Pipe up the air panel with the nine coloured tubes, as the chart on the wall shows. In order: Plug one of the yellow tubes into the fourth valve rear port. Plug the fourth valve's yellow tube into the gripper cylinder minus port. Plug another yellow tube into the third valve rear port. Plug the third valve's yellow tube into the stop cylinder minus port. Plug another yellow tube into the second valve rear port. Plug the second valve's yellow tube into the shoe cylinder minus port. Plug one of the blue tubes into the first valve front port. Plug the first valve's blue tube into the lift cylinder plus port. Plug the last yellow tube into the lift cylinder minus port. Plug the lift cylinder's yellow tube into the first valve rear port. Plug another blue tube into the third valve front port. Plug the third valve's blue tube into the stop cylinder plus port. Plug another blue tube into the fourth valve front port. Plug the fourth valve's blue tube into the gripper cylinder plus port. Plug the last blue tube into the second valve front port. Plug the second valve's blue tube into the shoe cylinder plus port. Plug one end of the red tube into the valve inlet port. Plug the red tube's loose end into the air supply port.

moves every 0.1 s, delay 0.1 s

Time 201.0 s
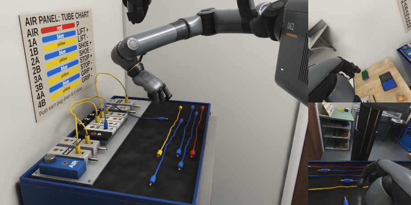C521 R504590498523591535568510427006t517530608i525562608m506544575r487540567e553522524 L510503329500600500600500498096t517513622i529394623m506393625r482393621e610484292

R497500507500527500500e510495507
R498500507500527499500e510494507
R498500507500527500500e512494508
R497500507500526500500 Le500501500
R497501507500526500500
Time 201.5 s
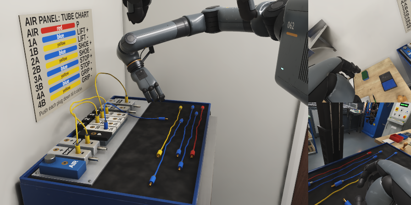C521 R503590501537591519523511403006t517530608i525562608m506544575r487540567e558520527 L510503329500600500600500498096t517513622i529394623m506393625r482393621e610483292

R498504506500525500500
R499508506500524500500
R500520504500520500500e510499505
R500530502500515500500
R500530500500512500500
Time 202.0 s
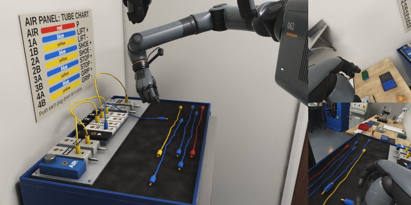C521 R502595504542591501478511403006t517530608i525562608m506544575r487540567e565519531 L510503329500600500600500498096t517513622i529394623m506393625r482393621e610484292

R500524500500508501500
R500514500500504501500
R501504500
hold
hold
